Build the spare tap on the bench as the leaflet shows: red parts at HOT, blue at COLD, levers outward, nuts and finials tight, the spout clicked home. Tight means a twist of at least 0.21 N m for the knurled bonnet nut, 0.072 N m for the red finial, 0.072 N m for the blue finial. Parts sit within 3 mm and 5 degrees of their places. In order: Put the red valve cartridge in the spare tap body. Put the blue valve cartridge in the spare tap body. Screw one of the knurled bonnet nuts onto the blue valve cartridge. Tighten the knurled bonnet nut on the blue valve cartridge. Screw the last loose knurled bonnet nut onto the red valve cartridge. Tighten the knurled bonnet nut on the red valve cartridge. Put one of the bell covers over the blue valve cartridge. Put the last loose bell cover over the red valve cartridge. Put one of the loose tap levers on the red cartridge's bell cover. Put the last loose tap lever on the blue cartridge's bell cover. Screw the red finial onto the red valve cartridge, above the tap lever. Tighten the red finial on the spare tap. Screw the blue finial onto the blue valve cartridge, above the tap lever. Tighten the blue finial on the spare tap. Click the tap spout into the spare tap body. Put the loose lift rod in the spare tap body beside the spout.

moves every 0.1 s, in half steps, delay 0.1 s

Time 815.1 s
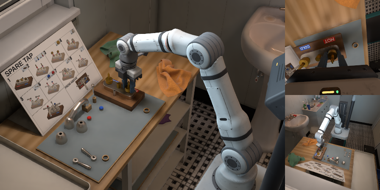C542 R484786572500600500566500425031e549691515

R498500500500614502500
R498500500500614502500
R498500500500614502500
R498500500500606502515
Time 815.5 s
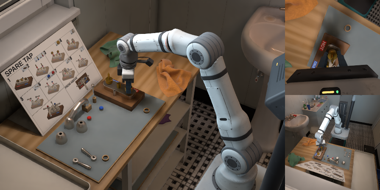C542 R484786572500600500489500401031e549691515

R498500500500568502508
R498500500500528502500
hold
R502498500
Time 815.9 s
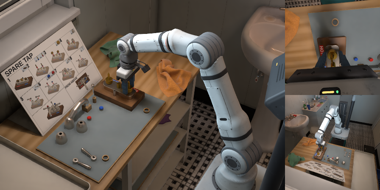C542 R484786572499600500450499413039e549691515

hold
R502500500500492500500
R500500500500456498500
R500500500500424498500
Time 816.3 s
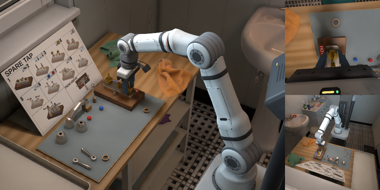C542 R484786572499600500461499408039e549691515

R500500500500438500500
hold
hold
hold
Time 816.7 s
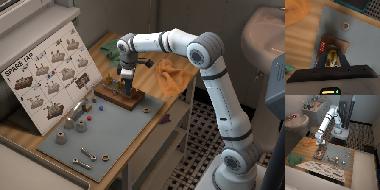C542 R484786572499600500488499401039e549691515

R500498500502456500500
R500498500502412500500
R500500500500392500500
R500500500500392500500
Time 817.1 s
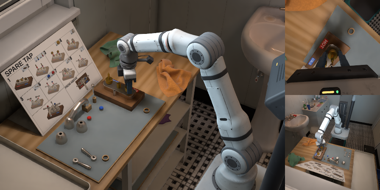C542 R484786572499600500527500404039e549691514

R500500500500392500500
R500498498502392500500
R500500500500392500500
R500500500500390500500
